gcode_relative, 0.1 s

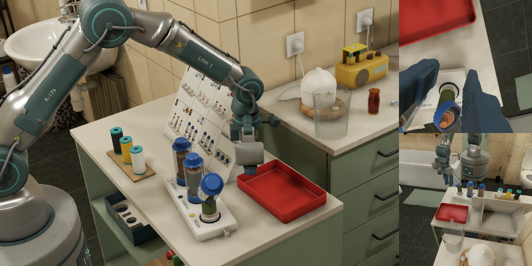R 623 93 977, 0 1 -100, -18 -98 -1, 35. Base. Camera 394 -1164 1838, 7 86 -50, 99 -14 -10

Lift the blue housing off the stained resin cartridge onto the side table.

G91 G1 X-5.4 Y-8.5 Z11.2 A2.9 B0.8 C-4.8 S59.5
